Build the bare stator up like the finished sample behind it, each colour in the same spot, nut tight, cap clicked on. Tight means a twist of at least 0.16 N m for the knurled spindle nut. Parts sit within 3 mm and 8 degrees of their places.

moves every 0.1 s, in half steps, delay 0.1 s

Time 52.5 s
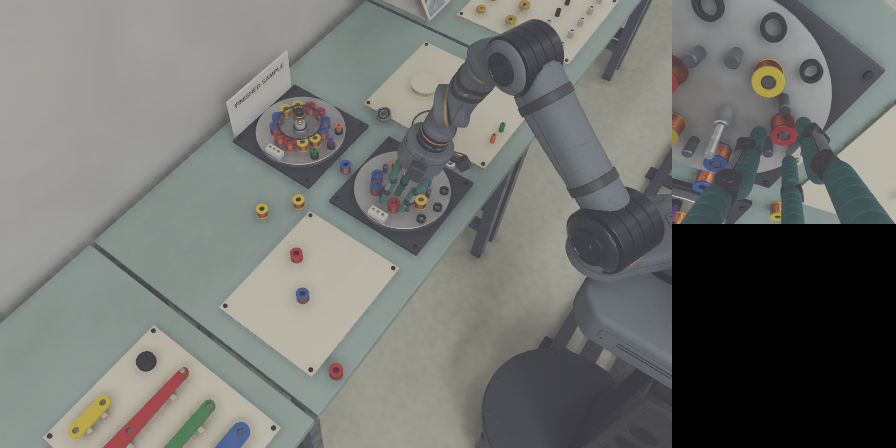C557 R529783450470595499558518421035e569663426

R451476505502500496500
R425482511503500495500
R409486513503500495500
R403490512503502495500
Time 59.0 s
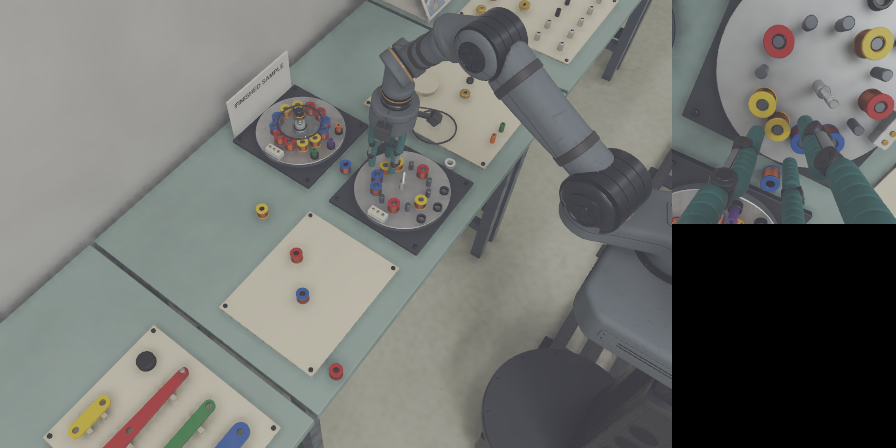C557 R523781474492600501558506419044e560670441

R431488425500518497500
R426494418499518498500
R426500418499518498500
R426504418499518498500
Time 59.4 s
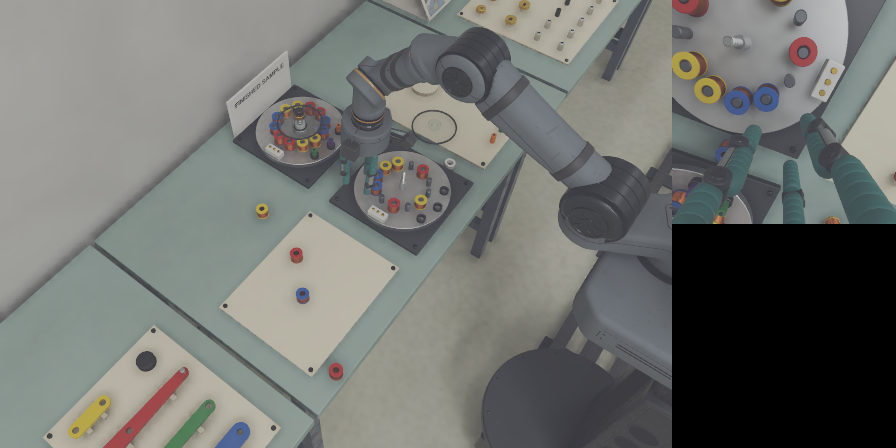C557 R508778457494600502546504412046e551669429

R426506418500520500500
R426508418498520501500
R426510418497518500500
R427514423499518498500
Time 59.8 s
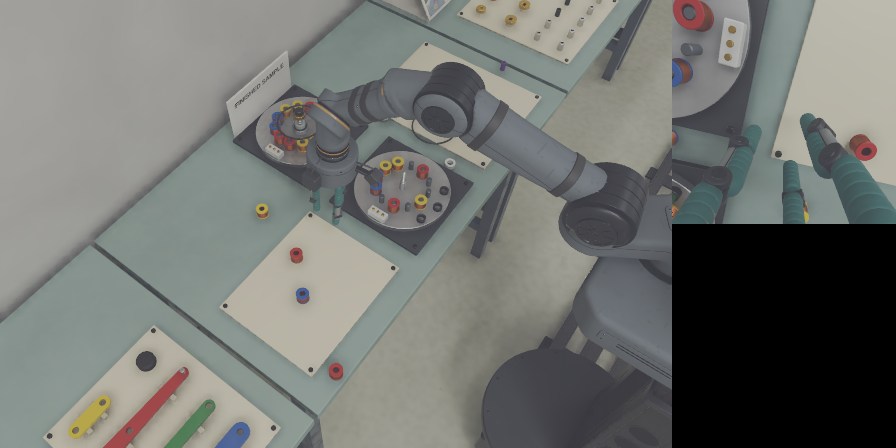C557 R492779439495600501533503406046e542675417

R429518426500518500500
R440518436498518501500
R453514450498518501500
R471510472498514501500
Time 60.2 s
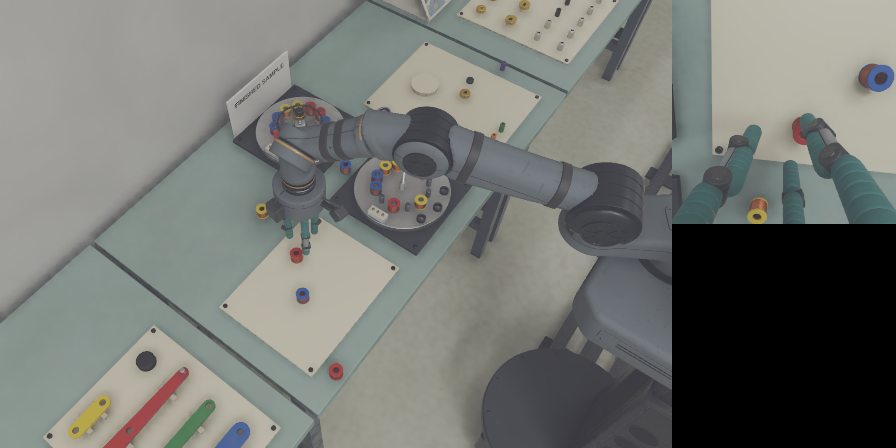C557 R478783423497600501519502402046e534688407

R482508486498510501500
hold
R496502498
hold
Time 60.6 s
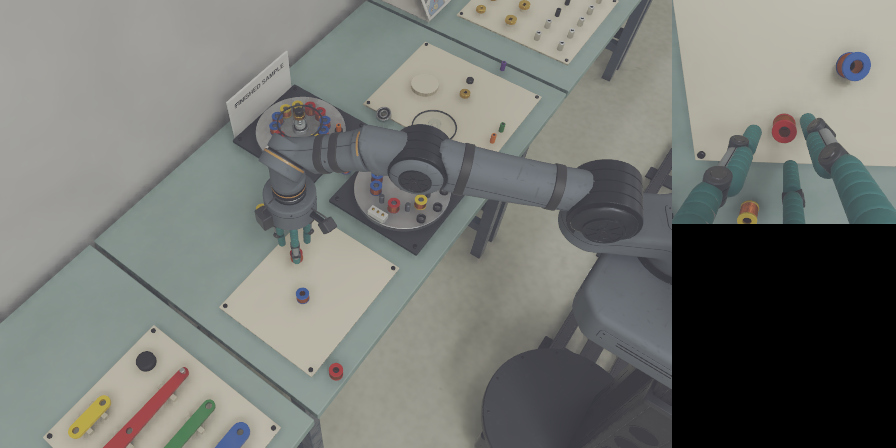C557 R474784420497600501513501401046e532696405

hold
R500508500
R500518497
R500528497
R500530500500500500471
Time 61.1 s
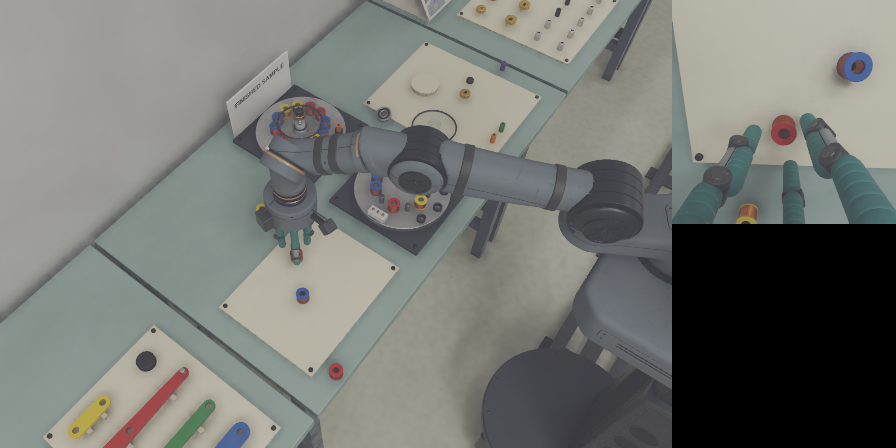C557 R474786420497600501513501401046e532697405

R500520503
R501510502
hold
hold
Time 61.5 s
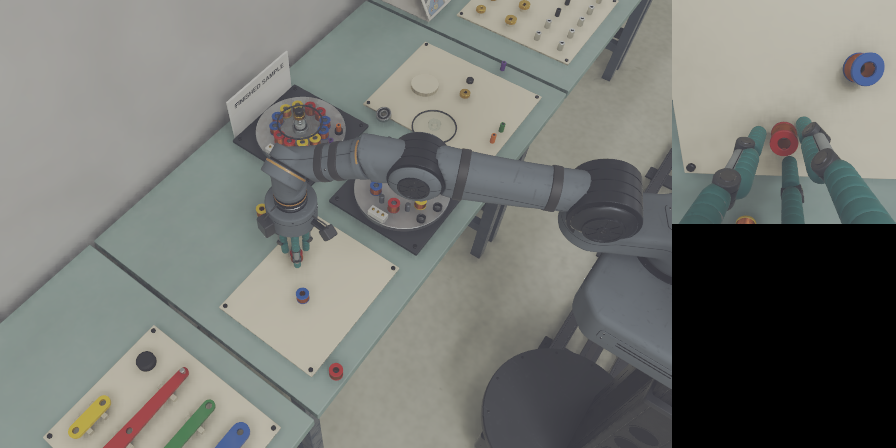C557 R475791420497600501513501401032e532701405

hold
R498500501
hold
hold
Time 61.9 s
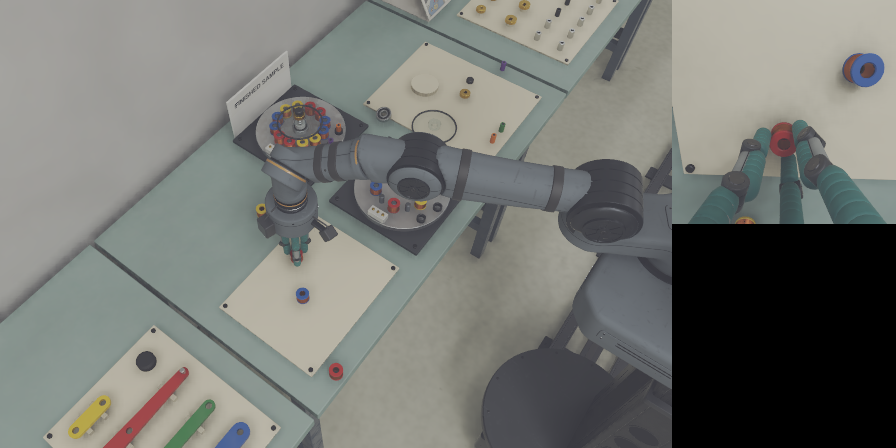C557 R474791420497600501513501401026e532701405

R500490500
R504480502
R517474512e506454498
R535472526
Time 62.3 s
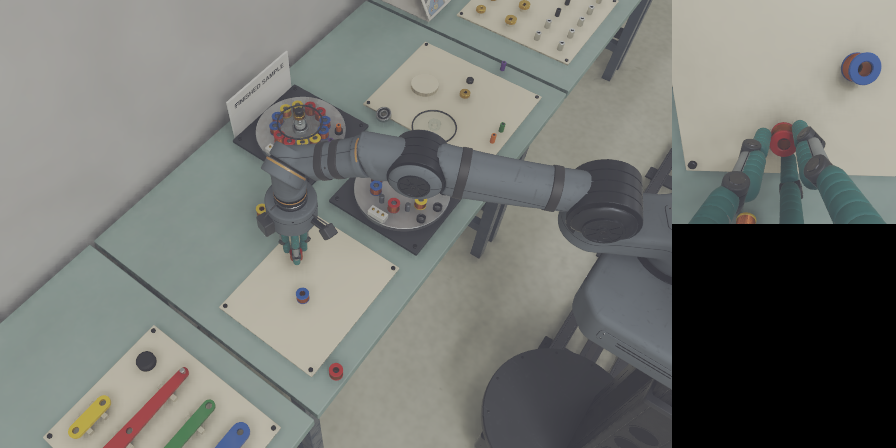C557 R475789420496600501513501401026e532698405

R558472538
R575472551
R583472557
R587476559
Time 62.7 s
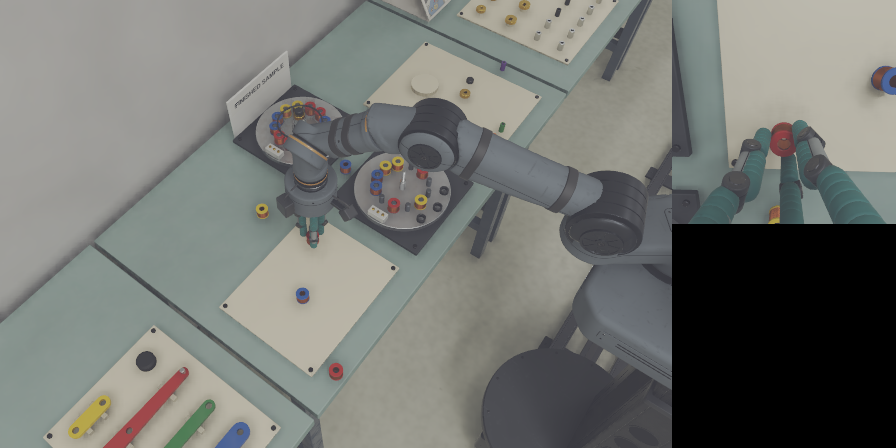C557 R486783429495600501513502401026e537682408

R587482559
R585484560
R586488562
R585492560
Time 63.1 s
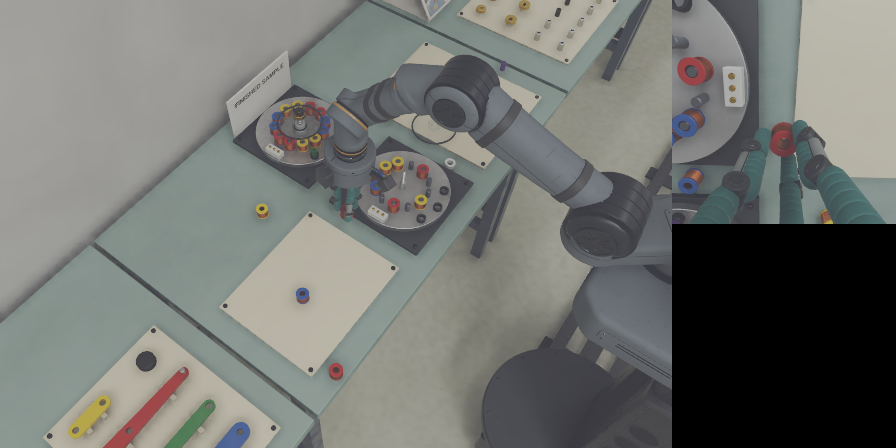C557 R504778442496600501513502401026e547669416

R569500550
R552504538e526494523
R533506523e516502510
R519506511
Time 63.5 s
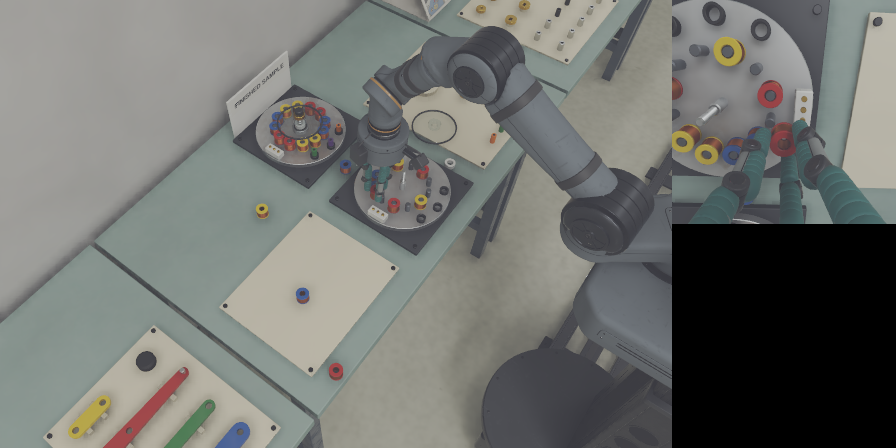C557 R520778453496600501513501401026e555664424

hold
hold
hold
R500500500
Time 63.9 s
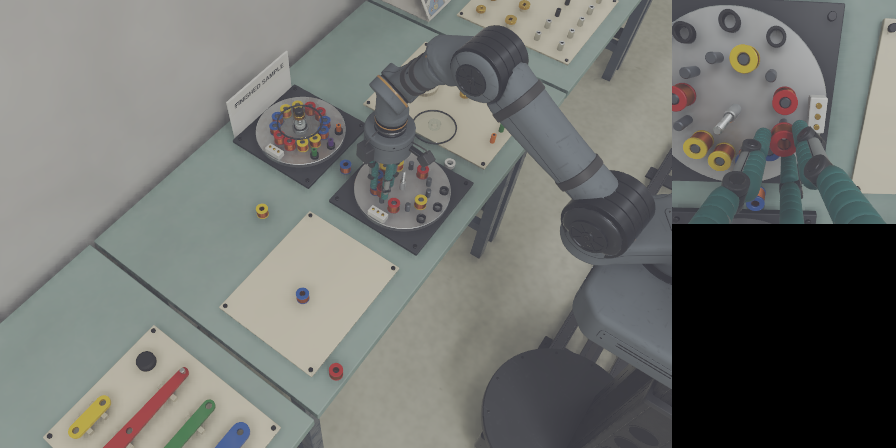C557 R522779455497600501513501401026e556665425

hold
R500506500
R500512500
R499516498
R499518498
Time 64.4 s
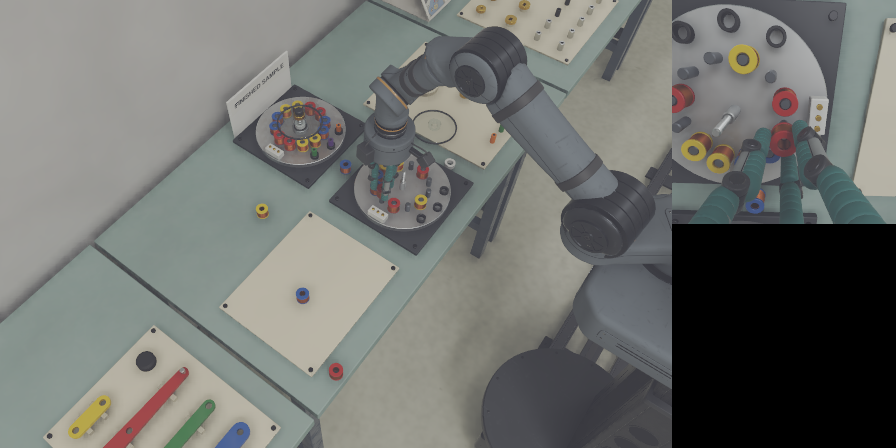C557 R522780455497600501513501401026e556666425

R500522500
R502524499
R500520500
R500514500500500500515
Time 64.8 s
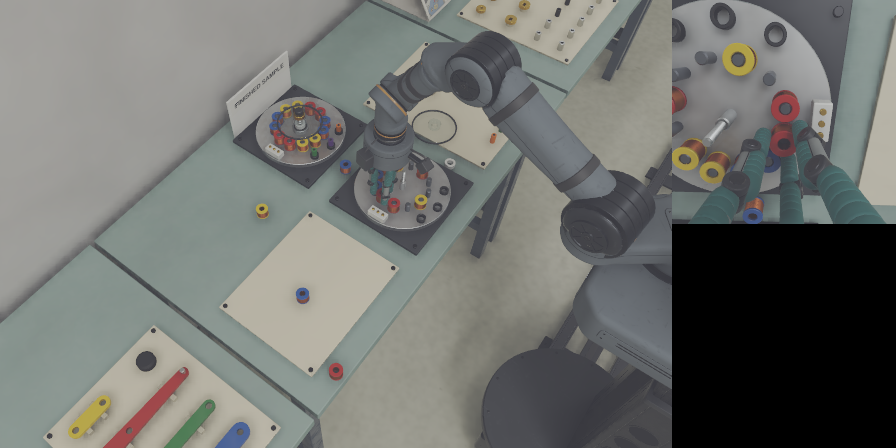C557 R522785455497600501513501401026e554669426

R500506500500500500509
hold
hold
hold
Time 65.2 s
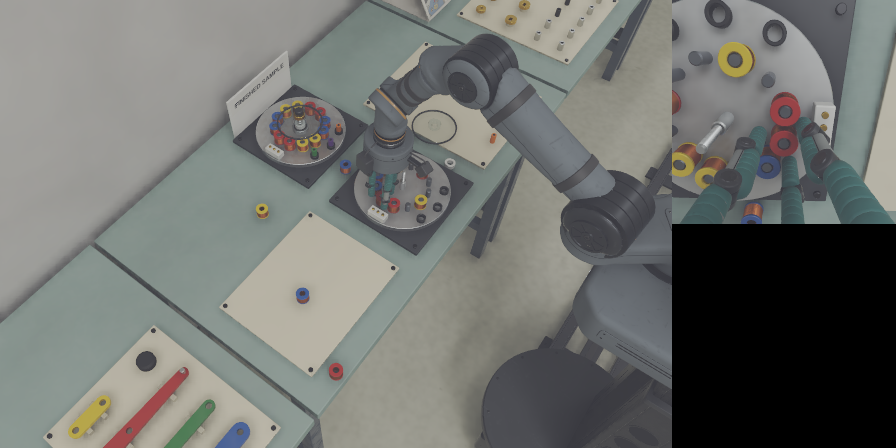C557 R522787455497600501513501401035e554670427

hold
R500494500
R500486500
R500476500
R497468500498502501511
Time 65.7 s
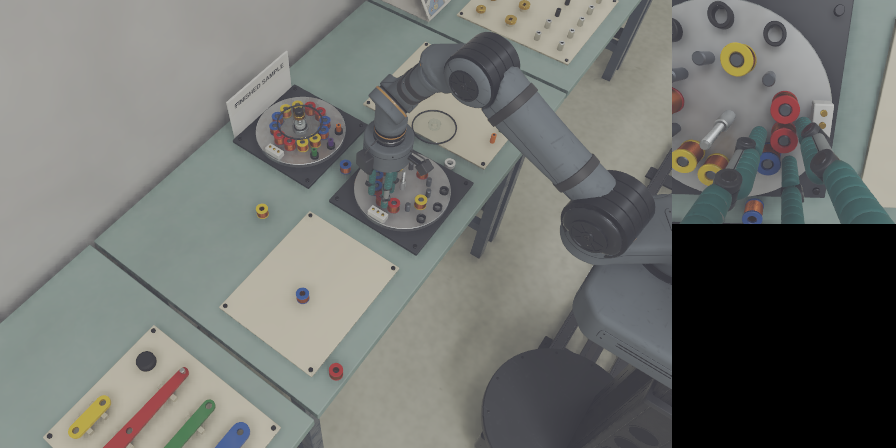C557 R522785455497600501513501401035e554669426

R478472497498510504500
R455478497499518508500
R434486496497526510500
R418488496497532512500
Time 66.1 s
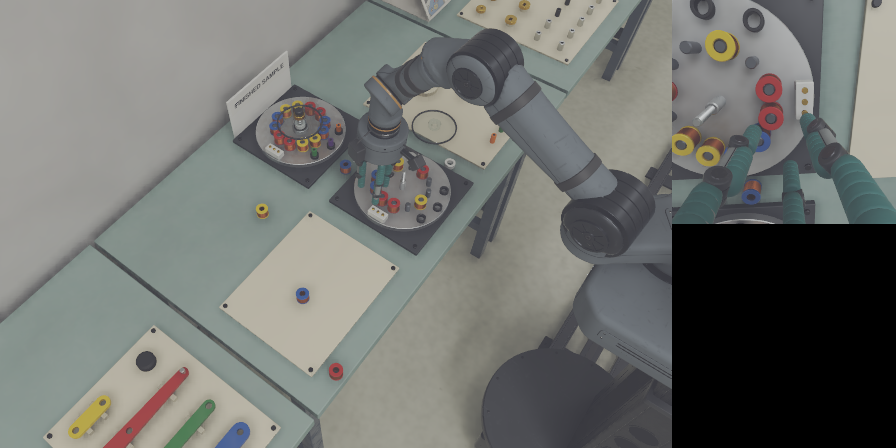C557 R516779454492600501503501400046e555666425

R412490495497532512500
R414492497498532514500
R414496497497534515500
R412498495497534515500
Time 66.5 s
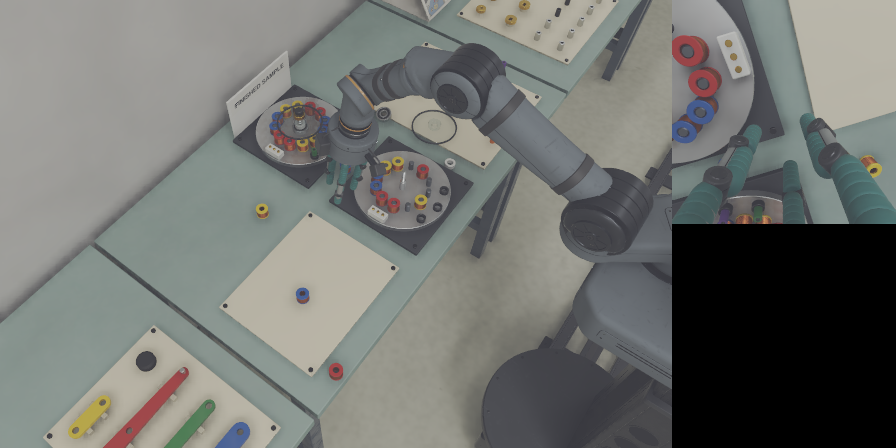C557 R497777453484599501478497403046e549672423

R412500498498532514500
R412502498498532514500
R412504498498532517500
R411508496498532517500
